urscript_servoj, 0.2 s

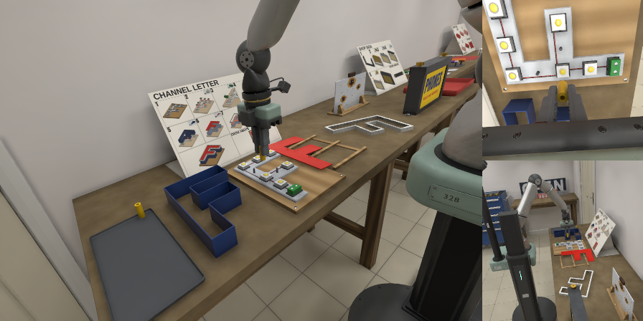R joints 63 27 0 118 0 35 -63, 238 -396 893, 0 0 -100, 0 100 0, 14. Torso joints 520. Camera 608 34 1148, -51 -73 -44, -78 62 -12
servoj([1.1078, 0.4756, 0.0015, 2.0626, -0.0029, 0.6041, -1.1051])
rq_move(223)
set_torso([0.520])

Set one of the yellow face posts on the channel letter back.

servoj([1.1796, 0.4665, -0.0041, 2.1187, -0.0031, 0.5594, -1.1810])
rq_move(255)
